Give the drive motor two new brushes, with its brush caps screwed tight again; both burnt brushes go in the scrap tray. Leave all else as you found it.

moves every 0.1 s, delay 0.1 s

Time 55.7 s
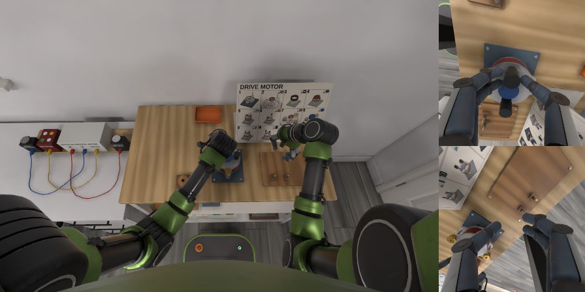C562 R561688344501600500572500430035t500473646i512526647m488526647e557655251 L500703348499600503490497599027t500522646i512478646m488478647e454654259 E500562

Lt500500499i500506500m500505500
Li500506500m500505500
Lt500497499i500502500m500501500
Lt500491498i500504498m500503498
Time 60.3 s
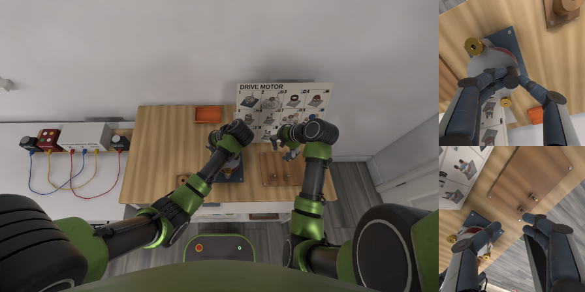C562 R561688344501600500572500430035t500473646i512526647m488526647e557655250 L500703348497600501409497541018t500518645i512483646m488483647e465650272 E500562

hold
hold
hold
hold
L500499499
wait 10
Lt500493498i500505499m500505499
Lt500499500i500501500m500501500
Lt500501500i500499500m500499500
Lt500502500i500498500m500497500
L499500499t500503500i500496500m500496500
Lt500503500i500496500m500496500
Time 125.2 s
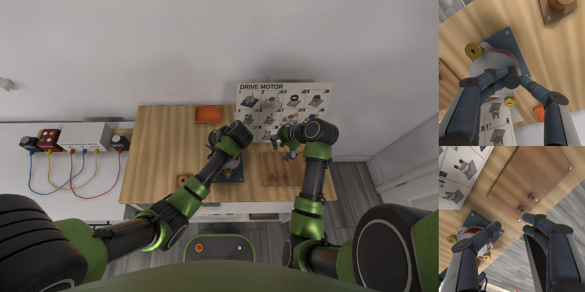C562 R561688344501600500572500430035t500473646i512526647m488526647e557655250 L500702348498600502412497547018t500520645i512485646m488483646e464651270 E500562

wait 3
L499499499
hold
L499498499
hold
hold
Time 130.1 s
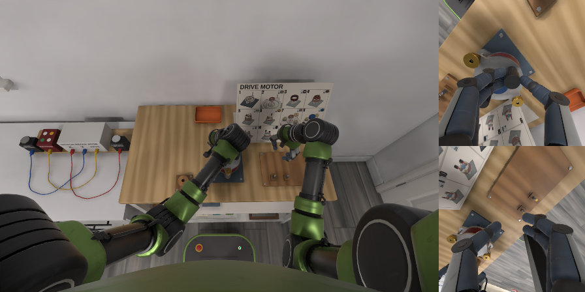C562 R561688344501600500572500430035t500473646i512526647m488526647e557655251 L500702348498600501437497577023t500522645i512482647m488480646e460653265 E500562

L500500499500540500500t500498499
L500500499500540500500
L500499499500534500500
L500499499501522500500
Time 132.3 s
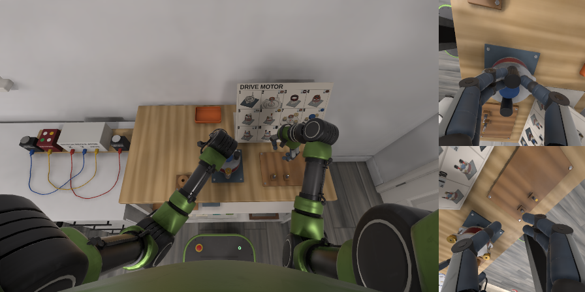C562 R561688344501600500572500430035t500473646i512526647m488526647e557655251 L500702348498600503491497600019t500521645i512485647m488485646e454654259 E500562

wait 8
L499499499500495500500
L499499499500483499500
L499499499500471499500
L500500499500463499500
L500499499500460500500
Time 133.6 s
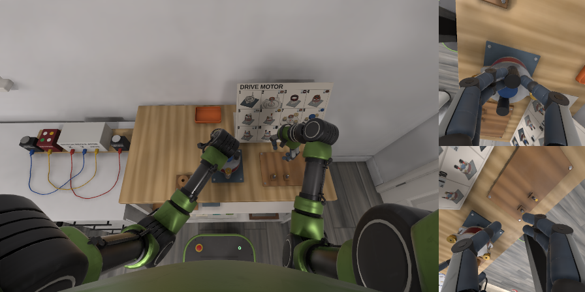C562 R561688344501600500572500430035t500473646i512526647m488526647e557655251 L500702348499600502476498597019t500521645i512485646m488485646e455654260 E500562

L500499499501459500500
L500499499501460500500
L499499499501460500500
L499499500500460500500
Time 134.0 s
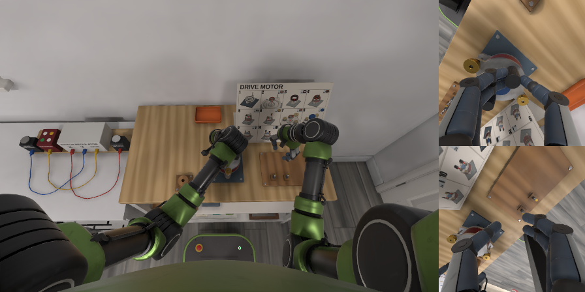C562 R561688344501600500572500430035t500473646i512526647m488526647e557655251 L500702348498600502431497572019t500521645i512485646m488485646e461652267 E500562

L499499500500465500500
L499499500500478500500
hold
L499499499500497500500
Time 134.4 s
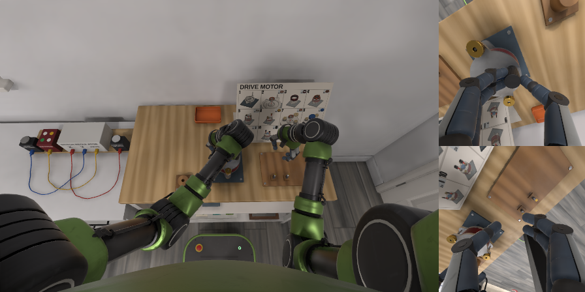C562 R561688344501600500572500430035t500473646i512526647m488526647e557655251 L500702348498600502410497544019t500521645i512485647m488485646e464650271 E500562

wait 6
L499498499
hold
hold
L499497499t500494498i500505498m500505498
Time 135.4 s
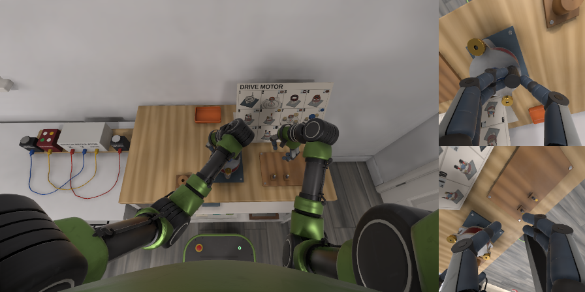C562 R561688344501600500572500430035t500473646i512526647m488526647e557655250 L500701348498600501410497543019t500521645i512485647m488485647e465650271 E500562

Lt500493498m500506498
L499499499i500506498
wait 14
L499499499
hold
Lt500494498i500505498m500505498
Lt500496498i500504498m500504498
hold
hold
Lt500495499m500505499
L499499499t500497499i500503499m500503499
Lt500499500i500501500m500501500
Lt500501500i500499500m500499500
Lt500502500i500498500m500497500
Lt500502500i500498500m500498500
hold
Lt500499500
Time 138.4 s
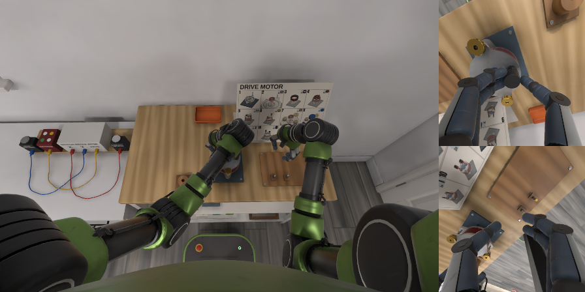C562 R561688344501600500572500430035t500473646i512526647m488526647e557655251 L500702348498600501410497543023t500522645i512482647m488482647e465650271 E500562

Lt500498500
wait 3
Lt500499500
hold
hold
L500500499500505500500
L500500499500517500500t500498499
L500500499500529500500
L499499498500536500500
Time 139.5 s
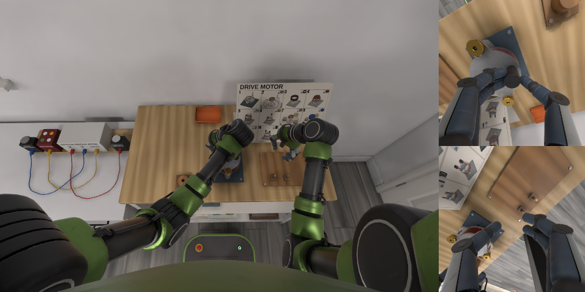C562 R561688344501600500572500430035t500473646i512526647m488526647e557655251 L501702348498600501412497548022t500522645i512482647m488482647e464650271 E500562

L499499498500539501500
L499499498500540501500
L499499499500540501500
L500500499500540500500
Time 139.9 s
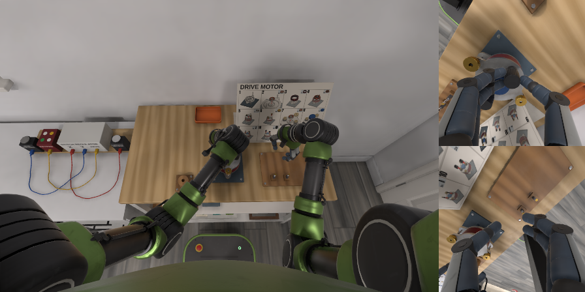C562 R561688344501600500572500430035t500473646i512526647m488526647e557655251 L500702348498600502440497580022t500521645i512482647m488482647e460652265 E500562

L500500499500540500500
L500499499500536500500
L500499499501524500500
hold
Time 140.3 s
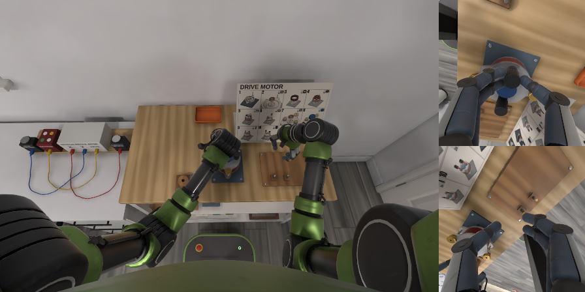C562 R561688344501600500572500430035t500473646i512526647m488526647e557655251 L500702348498600502482498598022t500521645i512482647m488482647e455654260 E500562

Lt500498500
hold
Lt500497500
Lt500497499
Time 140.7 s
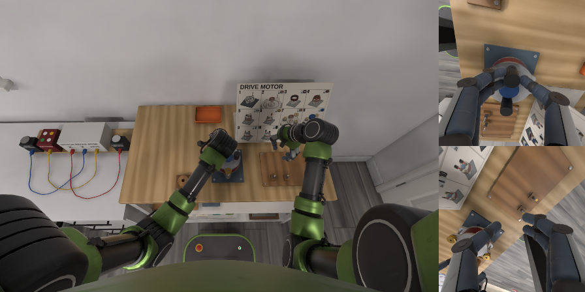C562 R561688344501600500572500430035t500473646i512526647m488526647e557655251 L500702348498600503492497600022t500521645i512482647m488482647e454654259 E500562

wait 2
Lt500501500i500505500m500505500
Lt500501501
Lt500502501i500501500
Lt500499500i500501499m500501499
Lt500495498i500503498m500503498
Lt500492498i500506498m500504498
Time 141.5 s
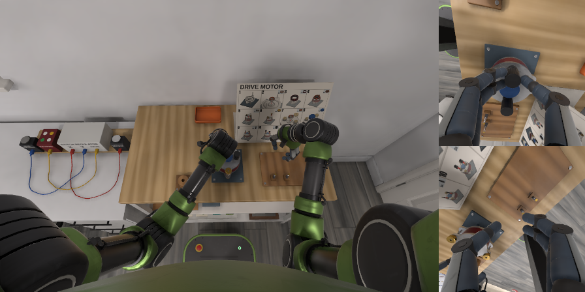C562 R561688344501600500572500430035t500473646i512526647m488526647e557655251 L500702348498600503492497600021t500522645i512484646m488485646e454654259 E500562

L499499499t500494499i500504499
L499499499t500495499i500504499
hold
Lt500495498
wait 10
L499499499500495500500
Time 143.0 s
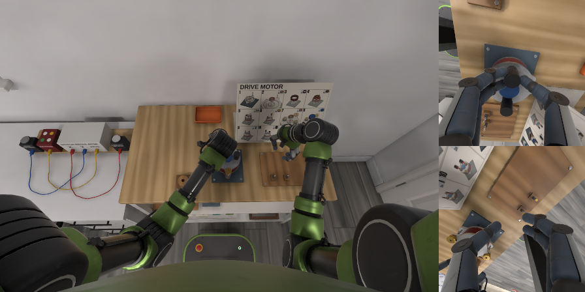C562 R561688344501600500572500430035t500473646i512526647m488526647e557655251 L500702348498600503492497600019t500521645i512484646m488485646e454654259 E500562

L499499499500483500500
L500499499500471499500
L500499499500464499500
L500499499500461499500
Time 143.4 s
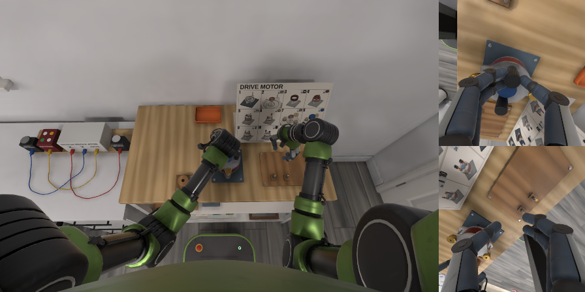C562 R561688344501600500572500430035t500473646i512526647m488526647e557655251 L500702348499600502467498594019t500521645i512485646m488485646e456654261 E500562

L499499499501460500500
L499499499501459500500t500494498i500504498
L500499499501460500500
L500499499500460500500
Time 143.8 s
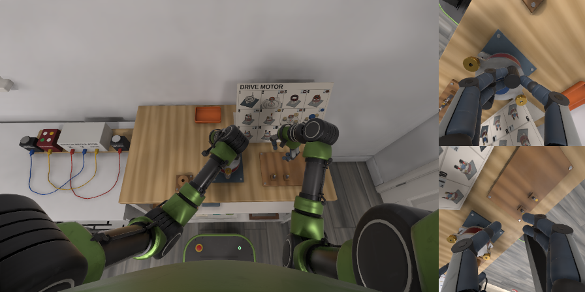C562 R561688344501600500572500430035t500473646i512526647m488526647e557655251 L500702348498600502428497569019t500521645i512485646m488485646e461652267 E500562

L499499499500465500500i500504499m500505498
L499499499500476500500
Lt500494498i500505499
hold
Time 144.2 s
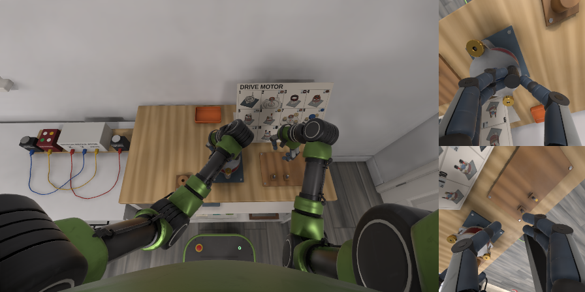C562 R561688344501600500572500430035t500473646i512526647m488526647e557655250 L500702348498600502410497543019t500521645i512485646m488485646e464650271 E500562

Lm500506498
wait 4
L499498499t500493498
hold
hold
L499497499
hold
L499499499
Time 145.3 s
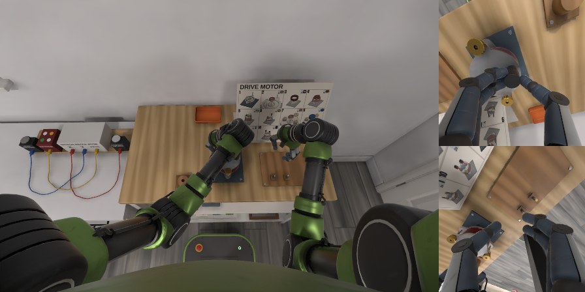C562 R561688344501600500572500430035t500473646i512526647m488526647e557655250 L500702348498600502410497543019t500520645i512485646m488485646e465650271 E500562

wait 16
Lt500496499i500504499m500504499
Lt500499500i500501500m500501500
Lt500501500i500499500m500499500
L499500499t500503500i500497500m500497500
hold
hold
Lt500499500
L500499499t500498500i500497500m500497500
Lt500499500i500497500
hold
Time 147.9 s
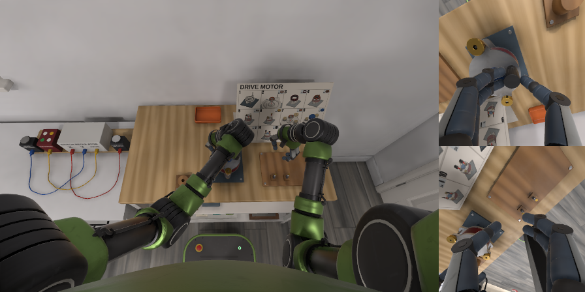C562 R561688344501600500572500430035t500473646i512526647m488526647e557655251 L500702348498600502410497543025t500522645i512481647m488480647e465650271 E500562

hold
Li500499500
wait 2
Lt500496501i500505500m500505500
hold
Lt500501500i500505500m500505500
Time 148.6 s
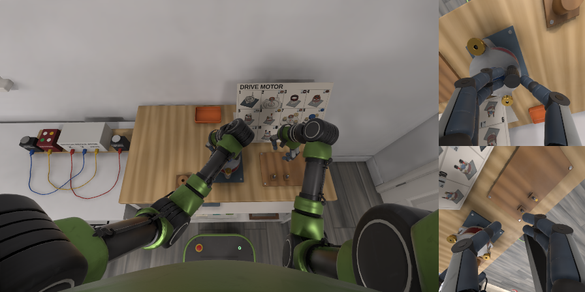C562 R561688344501600500572500430035t500473646i512526647m488526647e557655251 L501702348498600502410497543024t500522646i512480647m488481647e465650272 E500562

Li500505500m500505500
Li500506500m500505500
Lt500498500i500501500m500501500
Lt500494499i500503499m500502499
Lt500491498i500505498m500504498
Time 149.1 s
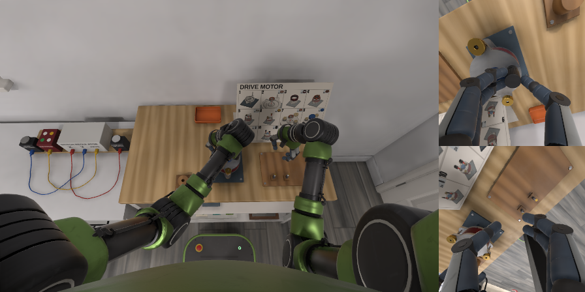C562 R561688344501600500572500430035t500473646i512526647m488526647e557655251 L501702348498600502410497543021t500523646i512484647m488485647e465650272 E500562

Lt500490497i500506497m500506497
hold
Lt500491497i500507497m500507498
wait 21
Lt500495499i500504499m500504499
Lt500499500i500501500m500501500
Lt500501500i500499500m500499500
Lt500502500i500497500m500497500
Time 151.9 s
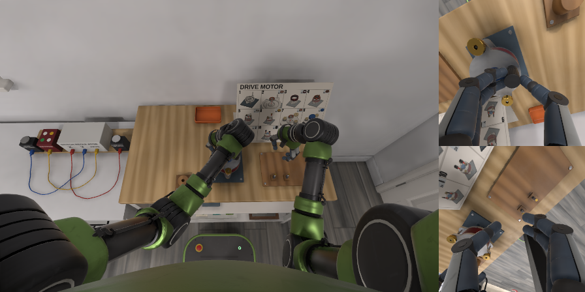C562 R561688344501600500572500430035t500473646i512526647m488526647e557655251 L501702348498600502410497543022t500522645i512483647m488484647e465650272 E500562

Lt500503500i500496500m500496500
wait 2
Lt500499500i500497500m500496500
Lt500499500
hold
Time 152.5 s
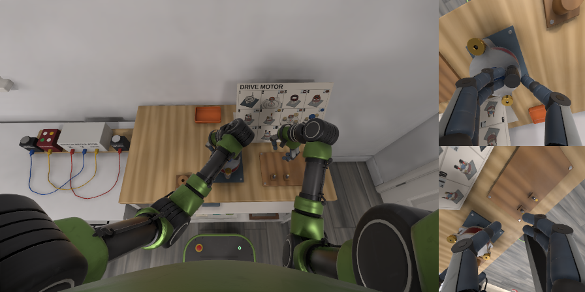C562 R561688344501600500572500430035t500473646i512526647m488526647e557655251 L501702348498600502410497543027t500524646i512480647m488480647e465650272 E500562

hold
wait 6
L499500499500505500500
L499500499500517500500
L499500499500529500500
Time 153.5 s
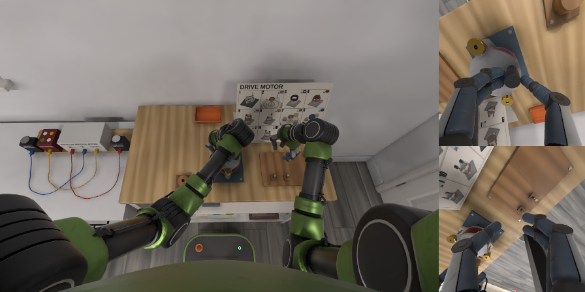C562 R561688344501600500572500430035t500473646i512526647m488526647e557655251 L501702348498600502411497545029t500523646i512478647m488477647e464650271 E500562

L499499498500536500500
L499499498500539500500
L499499498500540500500
L499499499500540500500
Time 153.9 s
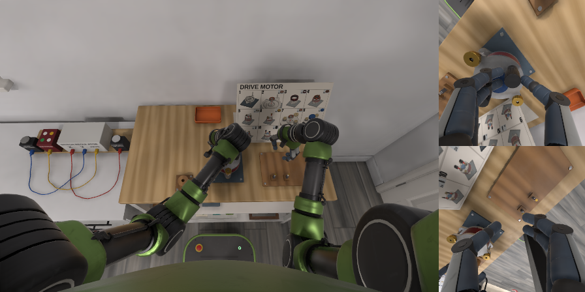C562 R561688344501600500572500430035t500473646i512526647m488526647e557655251 L500702348498600502431498573029t500523646i512478647m488477647e461652266 E500562

L499500499500540500500
L499500500500540500500
L498499500501535500500
L498499499501523500500
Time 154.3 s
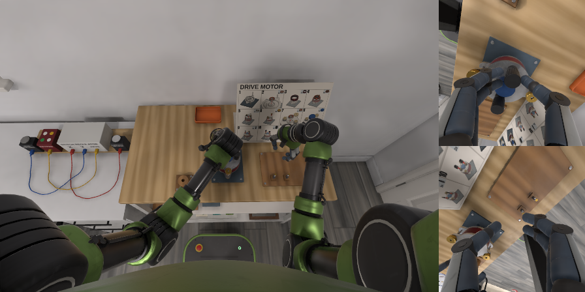C562 R561688344501600500572500430035t500473646i512526647m488526647e557655251 L500702348499600501471498596029t500523646i512478647m488477647e456654261 E500562

L499499499
L499499499500504500500
hold
hold
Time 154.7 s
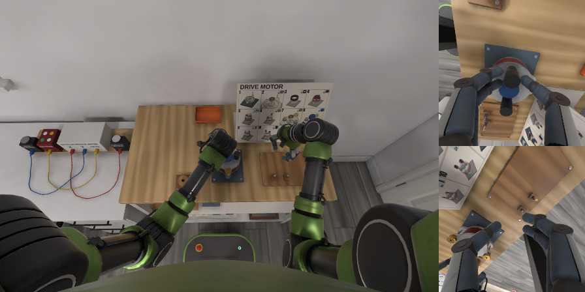C562 R561688344501600500572500430035t500473646i512526647m488526647e557655251 L500702348499600502491498600029t500523646i512478647m488477647e454654259 E500562

hold
hold
Lt500495500i500506500m500506500
hold
L500500499t500495500m500506500
